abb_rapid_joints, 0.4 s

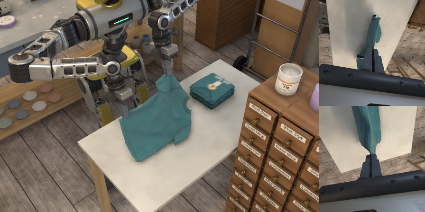R joints 108 56 -107 124 -95 77 -26, 408 -202 199, 23 1 -97, 97 7 23, 2. L joints 122 18 -105 109 -76 77 -1, 394 19 278, 23 1 -97, 97 3 23, 3. Torso joints 433. Base. Camera 1237 -656 1139, -58 43 -70, 62 79 -2
T_ROB_R: MoveAbsJ [107.5,55.8,-106.9,123.8,-95.2,77.2,-26.0], vmax, fine, tool0;
T_ROB_R: g_MoveTo 2.3;
T_ROB_L: MoveAbsJ [122.0,18.4,-104.8,109.4,-76.0,76.6,-1.3], vmax, fine, tool0;
T_ROB_L: g_MoveTo 3.4;
Set_torso [433.3];
Set_base [0.0,0.0,0.0];

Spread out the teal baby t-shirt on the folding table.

T_ROB_R: MoveAbsJ [110.9,52.6,-102.7,114.6,-90.7,80.5,-29.9], vmax, fine, tool0;
T_ROB_R: g_MoveTo 0.0;
T_ROB_L: MoveAbsJ [124.0,17.3,-102.7,98.4,-75.4,80.8,-10.2], vmax, fine, tool0;
T_ROB_L: g_MoveTo 0.2;
